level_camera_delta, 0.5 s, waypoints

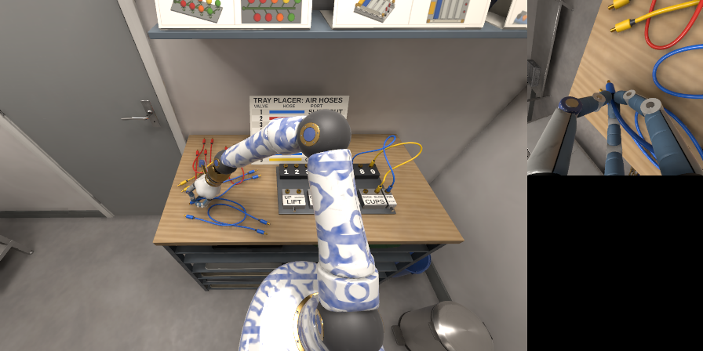R -247 669 440, -54 84 1, 84 54 -4, 5, tips 0 -14 147, 9 2 147, -8 2 147. Base. Head 0 50. Camera 733, 0 77 64, 100 0 0

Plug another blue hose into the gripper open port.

R493474500499501474495t500512495i495494497m505496497 B500500500
